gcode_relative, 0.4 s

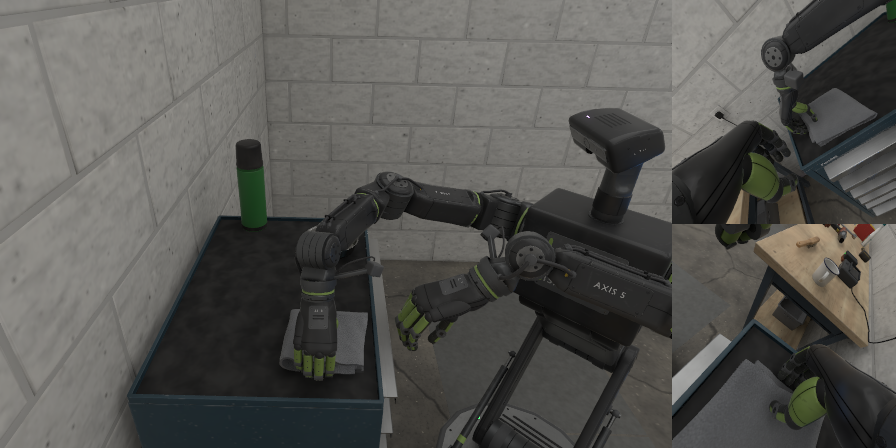R 618 -255 27, -17 -17 -97, 68 69 -24, 32, tips 15 23 124, 21 70 125, 4 69 125, -13 69 122, -27 72 109. L 537 -105 142, 12 -12 -99, -70 69 -17, 26, tips 15 -26 124, 21 -67 125, 4 -68 126, -13 -68 122, -28 -70 109. Camera 1040 188 673, -61 -62 -49, -72 70 2

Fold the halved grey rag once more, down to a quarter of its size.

T1 G91 G1 X2.9 Y2.3 Z18.6 A2.0 B-1.4 C0.0 S30.6
T2 G91 G1 X0.0 Y0.0 Z0.0 A0.0 B0.0 C0.0 S26.5
